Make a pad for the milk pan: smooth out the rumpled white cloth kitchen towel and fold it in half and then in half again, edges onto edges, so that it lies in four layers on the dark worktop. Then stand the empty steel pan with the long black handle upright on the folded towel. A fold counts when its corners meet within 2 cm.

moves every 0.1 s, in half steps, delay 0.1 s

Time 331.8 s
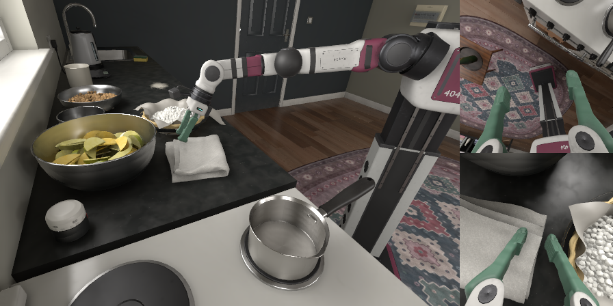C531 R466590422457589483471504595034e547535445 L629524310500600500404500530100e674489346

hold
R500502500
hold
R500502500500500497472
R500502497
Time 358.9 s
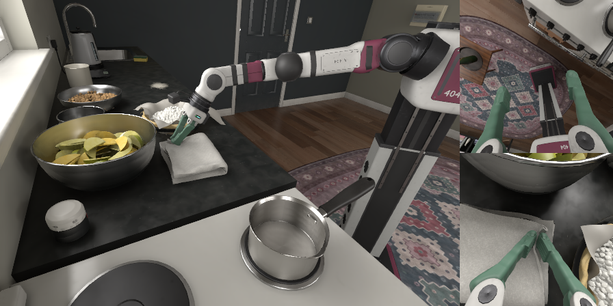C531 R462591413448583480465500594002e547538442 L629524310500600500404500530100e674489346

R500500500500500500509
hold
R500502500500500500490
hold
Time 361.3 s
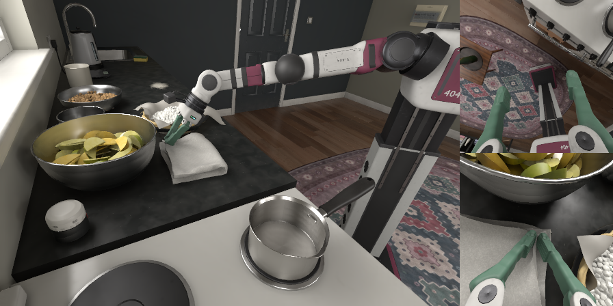C531 R457590412444580479464500593002e546538434 L629524310500600500404500530100e674489346

hold
hold
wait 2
R499500502
hold
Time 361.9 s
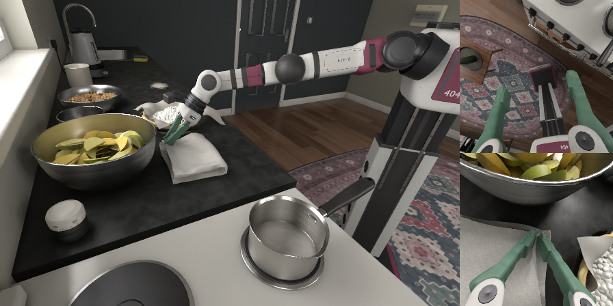C531 R457590412443579478464500593002e546538433 L629524310500600500404500530100e674489346

hold
hold
R497500500500500503500
R494500500498500506500
R492498501498500509500
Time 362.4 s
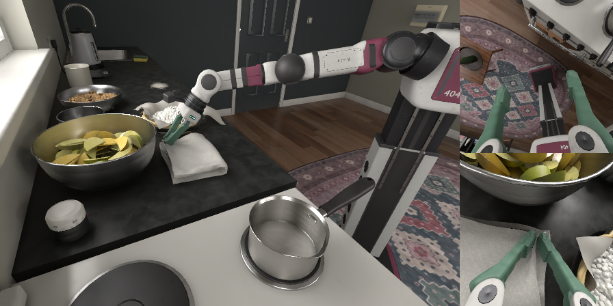C531 R457590412443579479464500593002e546538434 L629524310500600500404500530100e674489346

R493498502496500510500
R493498502496500507500
R496500499498498506500
R498502499499500504500
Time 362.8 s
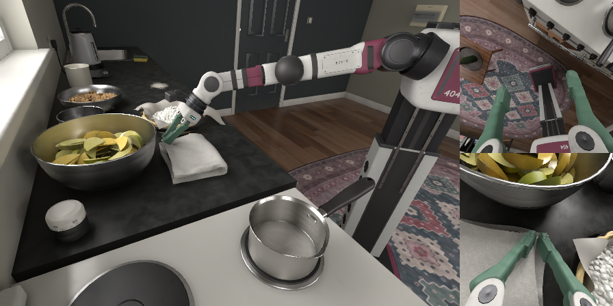C531 R455589413438575477464500593002e547540438 L629524310500600500404500530100e674489346

R500502500499500502500
hold
hold
R499502502500500500527
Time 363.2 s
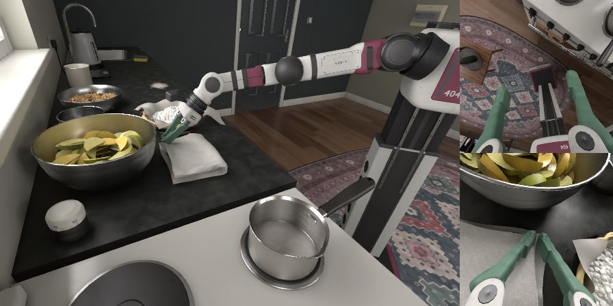C531 R455589412437574476464500593002e547540439 L629524310500600500404500530100e674489346

R497500503
R496500505499500502500
R496500505
R498500506500500503500
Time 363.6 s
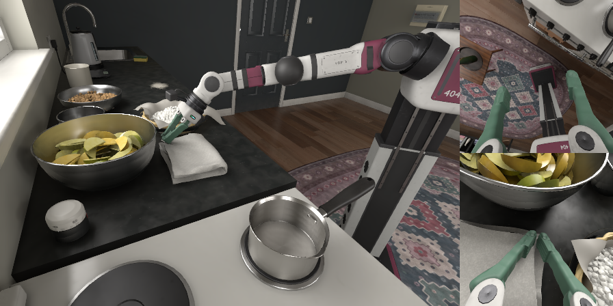C531 R455589413437573476464500593003e547540439 L629524310500600500404500530100e674489346

R498498506
R500492506
R505484504500500497500
R511472502501500493500
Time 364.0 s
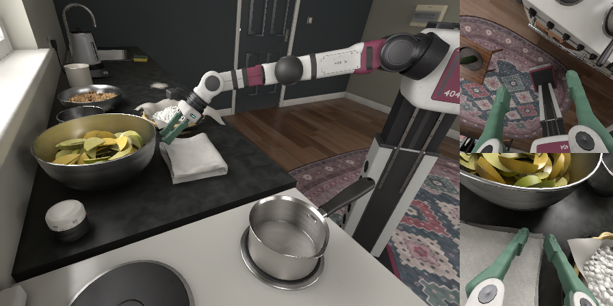C531 R454588414436573476464499593029e547540441 L629524310500600500404500530100e674489346

R518464500505500491500
R531460492510502485500
R540462487513502479500
R537468488513502479500
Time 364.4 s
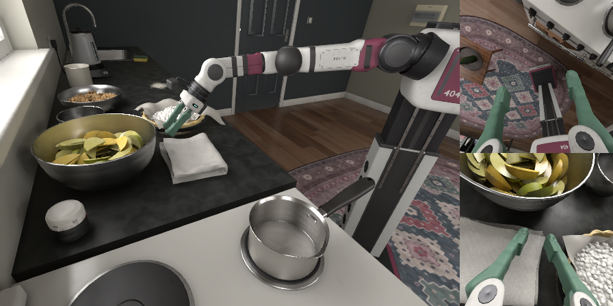C531 R459580414441578479465498594029e547533446 L629524310500600500404500530100e674489346

R530478490512502484500
R517490493
R504498498
hold
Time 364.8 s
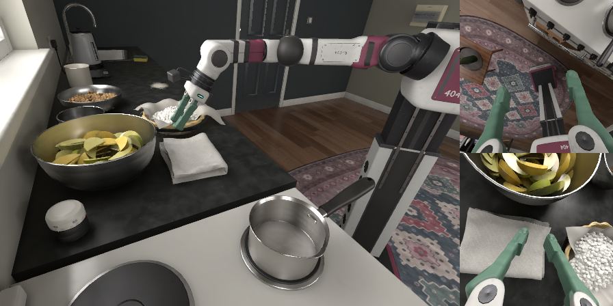C531 R465575411450585486466495594029e546527445 L629524310500600500404500530100e674489346

hold
R497512503500500500514
R493522508
R488534514500500503500
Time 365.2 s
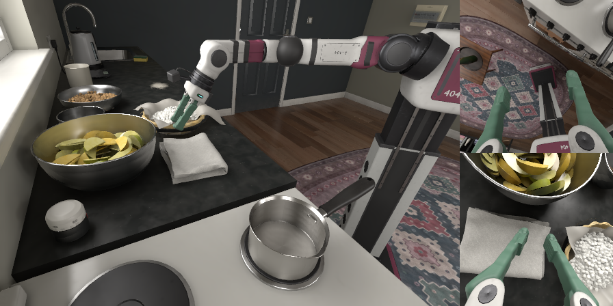C531 R465575412450585486465495594029e546527445 L629524310500600500404500530100e674489346

R484542518500500506500
R480544520
R481542518500500503500
R491534511500500503500
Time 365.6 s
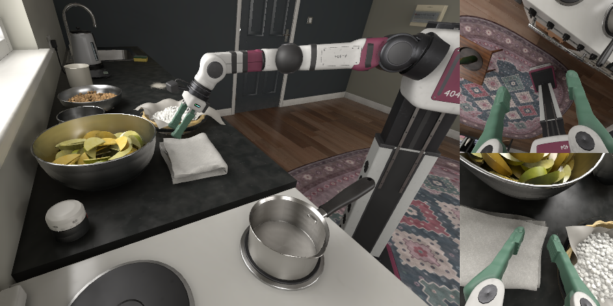C531 R461583416448584486466494594043e546533442 L629524310500600500404500530100e674489346

R496524505
R497518503
R499516502502500501500
R500514500
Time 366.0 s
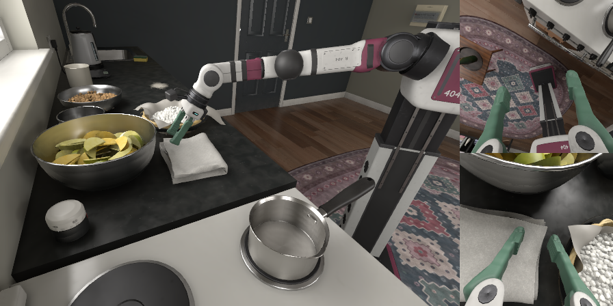C531 R460589417447584486466494594043e546536439 L629524310500600500404500530100e674489346

R500510500
hold
hold
R500502500
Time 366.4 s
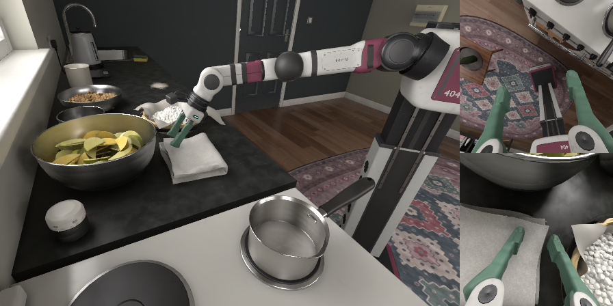C531 R460591417447584487466493594043e546537439 L629524310500600500404500530100e674489346

hold
R498502499500500500462
R500504497499500502500
R502504494
R504504490
R504502490
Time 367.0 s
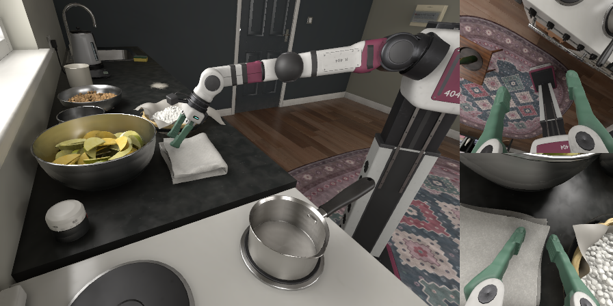C531 R460591416446583486466494594036e546537440 L629524310500600500404500530100e674489346

R505502488
R505502488
R504504490
R504504490
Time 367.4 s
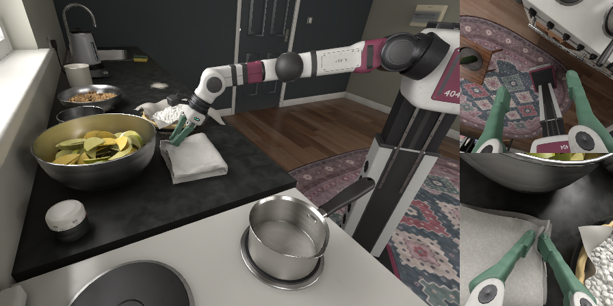C531 R461592414446583486466493594006e546537440 L629524310500600500404500530100e674489346

hold
hold
hold
hold
R498500499
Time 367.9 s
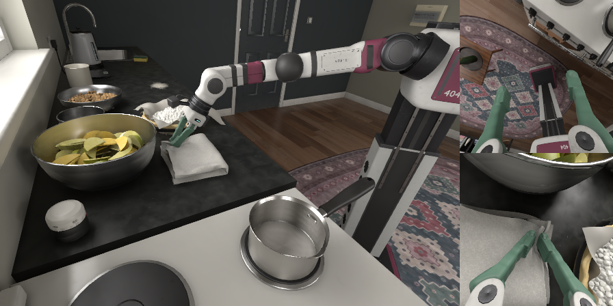C531 R462592413446583486466493594004e547538440 L629524310500600500404500530100e674489346

hold
hold
R500502500
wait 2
R500498500
R499494502499500502500
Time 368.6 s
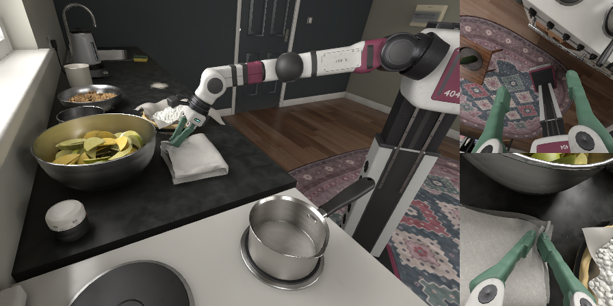C531 R461592412446583486466494594004e546538440 L629524310500600500404500530100e674489346

R499490502
R499486502496500502500
R496484502
R496486502497500500500
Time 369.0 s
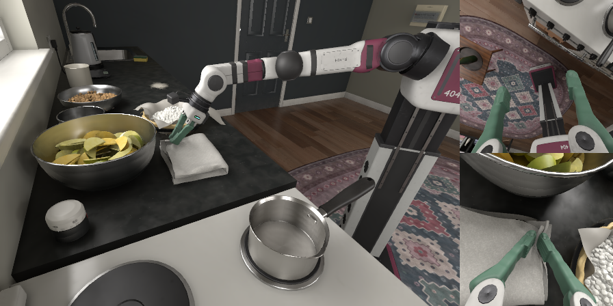C531 R461589413445582485466495594004e546536441 L629524310500600500404500530100e674489346

R497488500
R499492502499500502500
hold
hold
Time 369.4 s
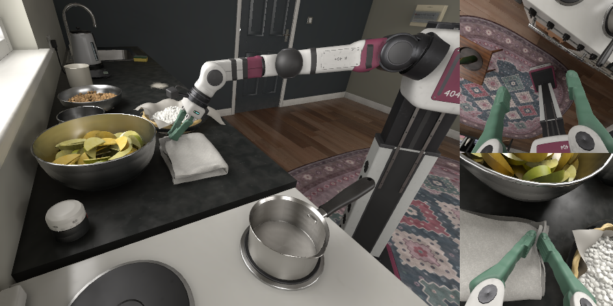C531 R461586413445582484466496594004e546535442 L629524310500600500404500530100e674489346

hold
R499504502497500500500
R496504502496500502500
R495504503494498500500
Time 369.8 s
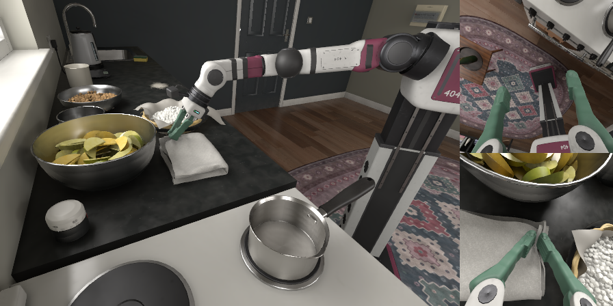C531 R460586413445582483466497594004e546535443 L629524310500600500404500530100e674489346

R493504502493498502500
R495508503493498502500
R496512505496500502500
R496512507496500502500
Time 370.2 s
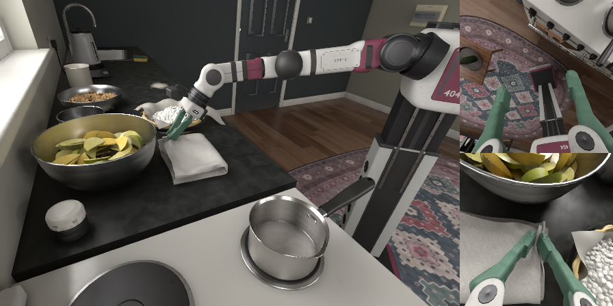C531 R459587414444580478464501593004e547536442 L629524310500600500404500530100e674489346

R498514506496500502500
R498512506497500500500
R499510504497500500500
hold
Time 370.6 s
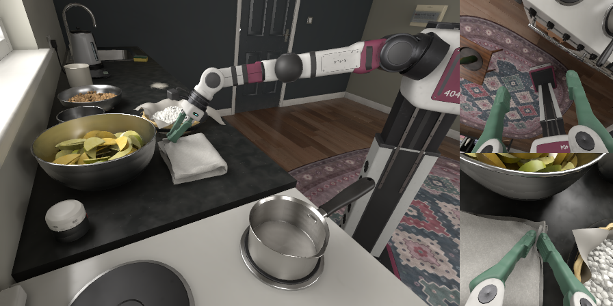C531 R459589415444579476465503593004e547538442 L629524310500600500404500530100e674489346

hold
hold
R497496500
R497492500
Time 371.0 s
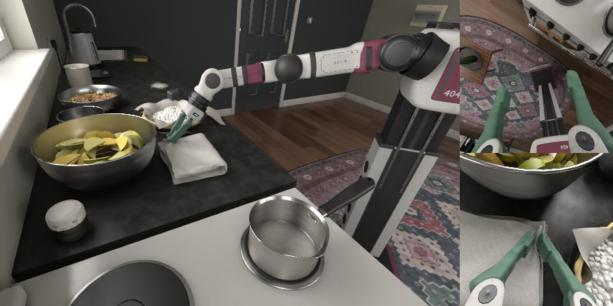C531 R459590415444579476465504593004e547539442 L629524310500600500404500530100e674489346

R497490500
R497486500
R497486500
R498492499499500502500
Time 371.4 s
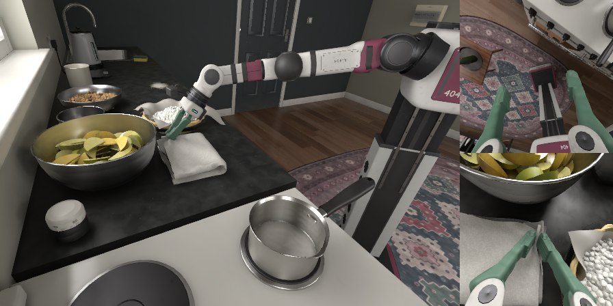C531 R458587415444579476465504593004e547537442 L629524310500600500404500530100e674489346

R498498499
hold
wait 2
R500506500
R500510500
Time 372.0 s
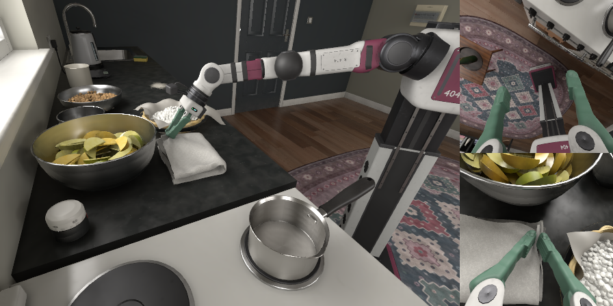C531 R458586415443578475465504593004e547537442 L629524310500600500404500530100e674489346

R500514500
R501516498502498501500
R501514498
R500512500
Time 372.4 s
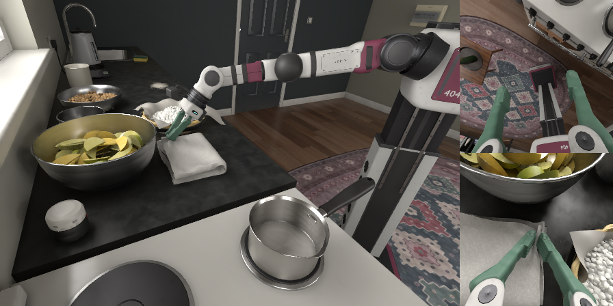C531 R458588415443578475464503593004e547538442 L629524310500600500404500530100e674489346

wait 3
R500502500500500500536
hold
R500500500
hold
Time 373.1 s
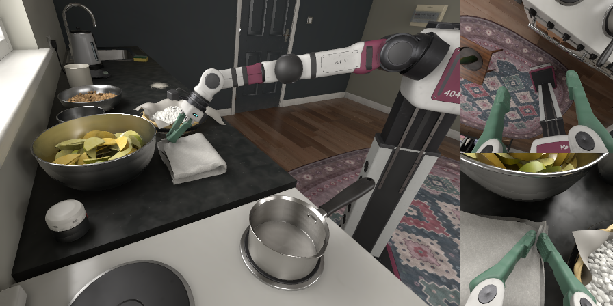C531 R458590415443578475464503593004e547539442 L629524310500600500404500530100e674489346

hold
hold
hold
hold
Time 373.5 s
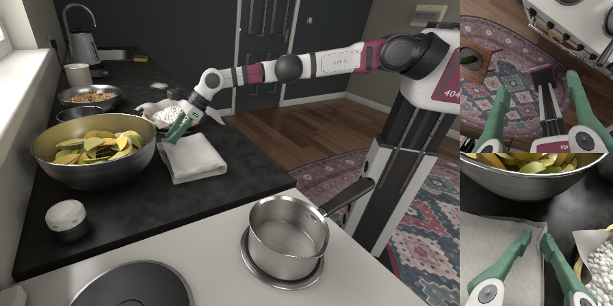C531 R458589415443578475464503593022e547539442 L629524310500600500404500530100e674489346

hold
hold
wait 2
R501500498
hold
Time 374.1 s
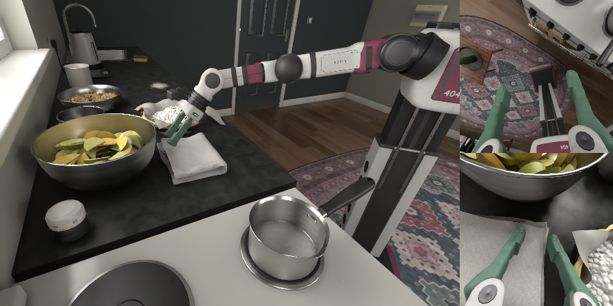C531 R458589415443578475464503593040e547539442 L629524310500600500404500530100e674489346

R500498497
R500498497
R501494498
R503486500501500498500
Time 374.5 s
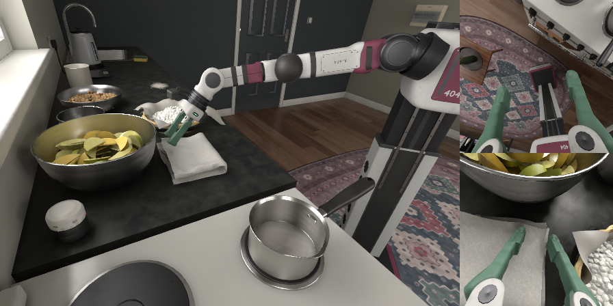C531 R458589414443578475464503593040e547538442 L629524310500600500404500530100e674489346

R506476500504500498500
R508468499505500497500
R515462492508502494500
R526460480512502489500
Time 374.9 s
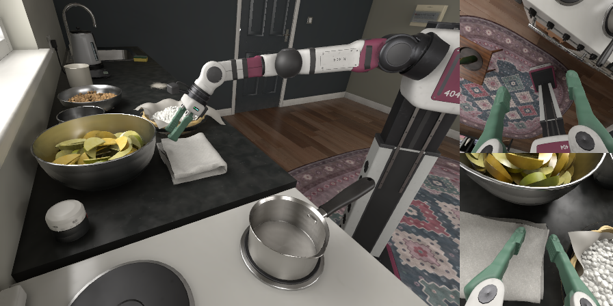C531 R459583414444580477464501593040e547535445 L629524310500600500404500530100e674489346

R528464477512502489500
R524472479509502489500
R516482485
R507492495503500497500
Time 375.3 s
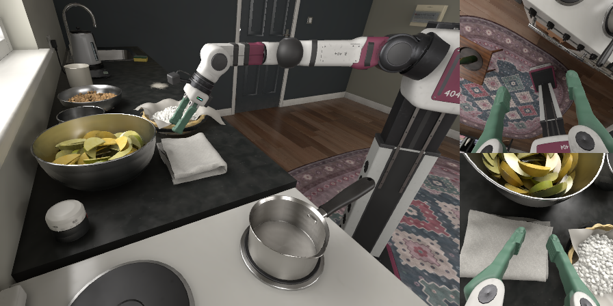C531 R465575410449585485466496594040e546528444 L629524310500600500404500530100e674489346

R502500501
hold
hold
hold
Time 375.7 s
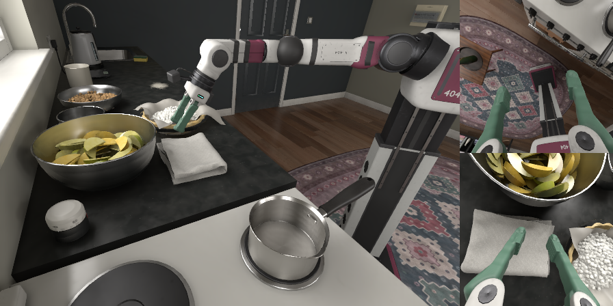C531 R466574409450586486466495594040e546527444 L629524310500600500404500530100e674489346

hold
R503502497
hold
hold
hold
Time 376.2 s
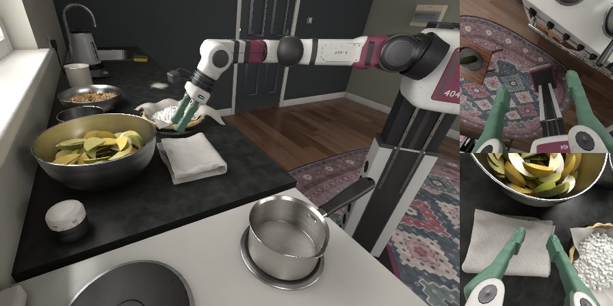C531 R466574409450586486466495594040e546527444 L629524310500600500404500530100e674489346

R500498500 L503498503
R500486500e500480500 L503486503e502480501
R502468501e500462500 L502470501e502464501
R502454501e500450500 L502456501e500448503
R502448501e500448500 L503450503e502442507
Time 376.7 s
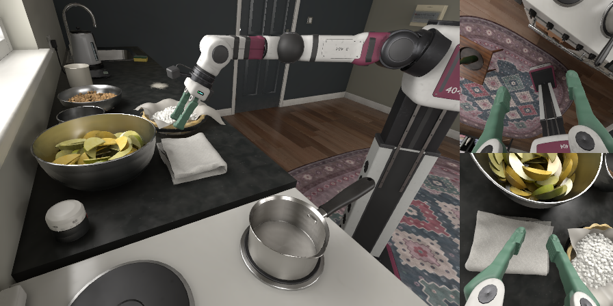C531 R466570409451586486466495594040e546523444 L629520310500600500404500530100e674485346

R502450501e500448500 L503450503e503444505
R501456498e500452500 L502456501e502450501
R501464498e498456499 L501466498e501458498
R500476500e500464497 L501478498e500472494
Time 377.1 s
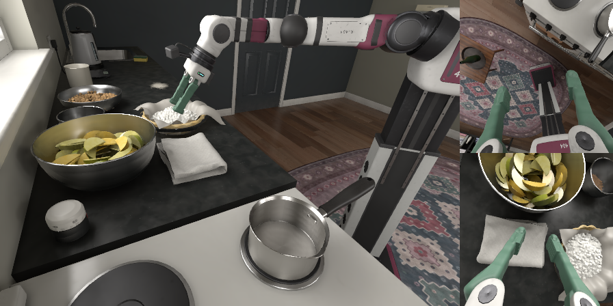C531 R466559409450586486466495594040e546512444 L629509310500600499404500530100e674474346

R500492500
hold
hold
hold
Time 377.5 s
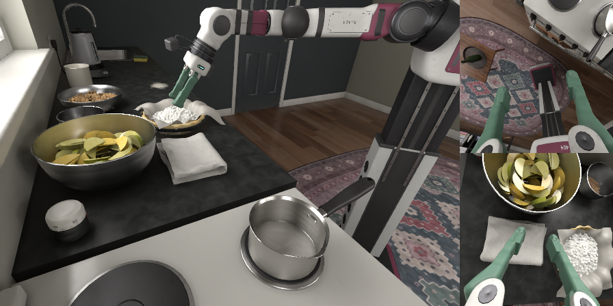C531 R466556409451586486465495594040e546508444 L629506310500600500404500530100e674471345

L503500503
R504500498500500500516
R514502491501500496500
R528504480502498491500
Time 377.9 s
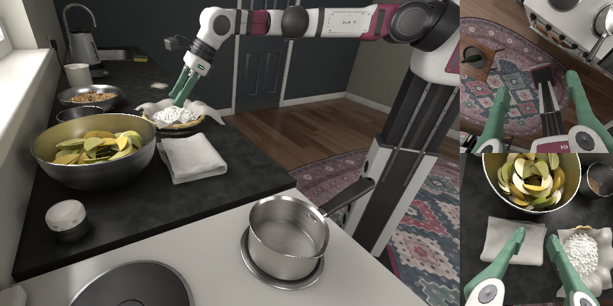C531 R466556408451586486465495594040e546508444 L629506310500600500404500530100e674471346

R550506464503496484500
R571506453503496479500
R583506445505496476500
R590508440507496474500
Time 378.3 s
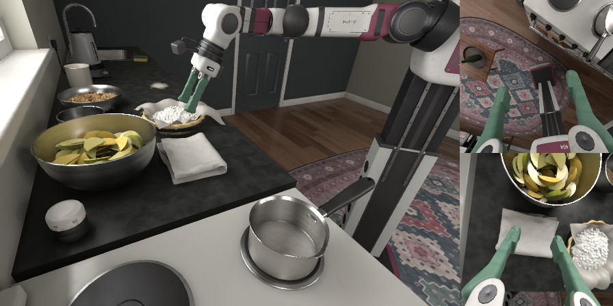C531 R476557401460591487463498593056e546507444 L629506310500600500404500530100e674470346

R592510437505494473500
R591510436504494477500
R591510436503496484500
R591512436502496491500
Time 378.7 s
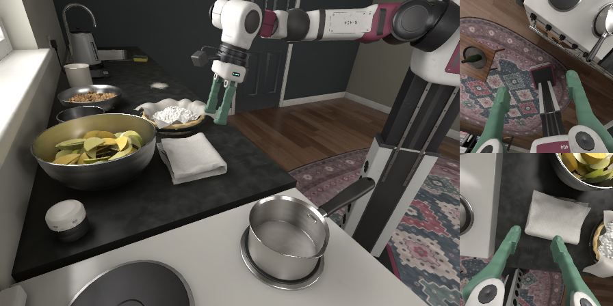C531 R496558387477597490459500591056e545511440 L629506310500600500404500530100e674470346

R588512436501496496500
R588512436500496497500
R589514435500496497500
R586514435501496498500
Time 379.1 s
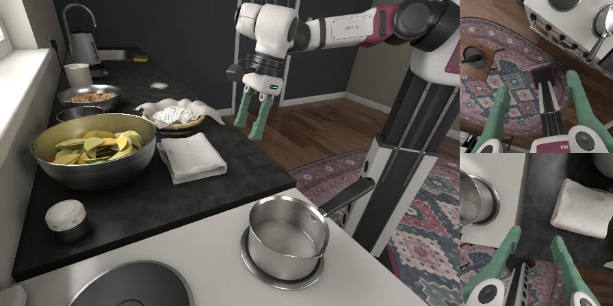C531 R516560373481598490457501590056e546518434 L629506310500600500404500530100e674470346

R581514435498496499500
R579516434
R574518434494498498500
R570518436494496498500
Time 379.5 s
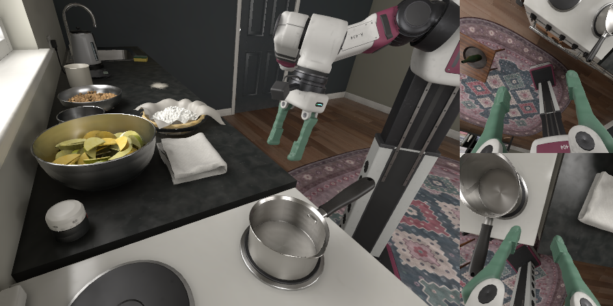C531 R534563359482598489455501589056e550529421 L629506310500600500404500530100e674470346

R565518438494496498500
R561518439494498498500
R550520449
R538522459498500499500
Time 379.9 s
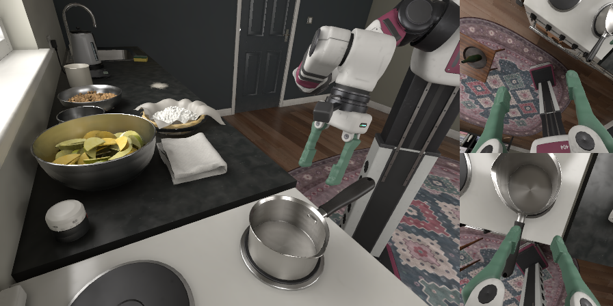C531 R548567344484597485453506588056e557538408 L629506310500600500404500530100e674470346

R524518473
R510512485
R504506495
hold
